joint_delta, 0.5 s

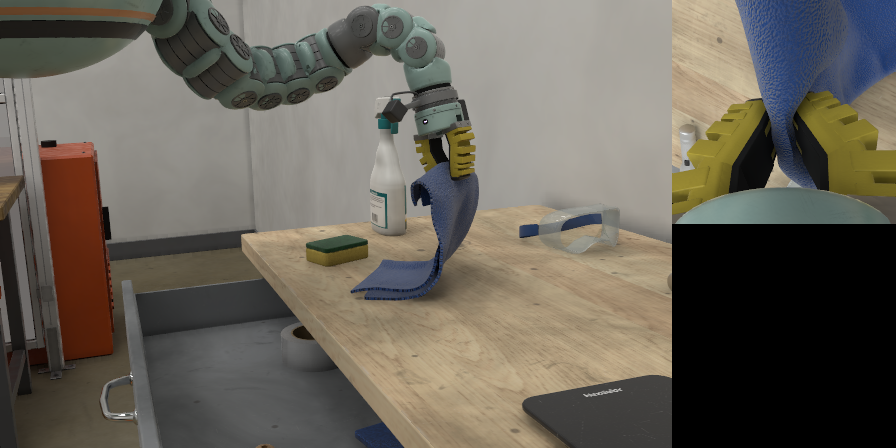R joints 80 10 -33 22 -73 -35 -67, 435 -362 1071, -8 -27 -96, 25 93 -28, 5. Torso joints 785. Camera -608 -718 1233, 86 46 -21, 46 -89 -3

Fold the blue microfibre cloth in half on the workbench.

R543509519490542496565499
